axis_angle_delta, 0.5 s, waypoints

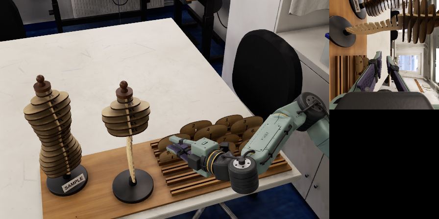R 226 635 244, 55 79 -27, 25 16 96, 12. Base. Camera -487 493 950, 76 18 -62, 23 -97 0

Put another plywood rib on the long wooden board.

position: -4.6 4.4 4.2; rotation: 0.53 -0.84 0.02 16.5
base: 0.0 0.0 0.0
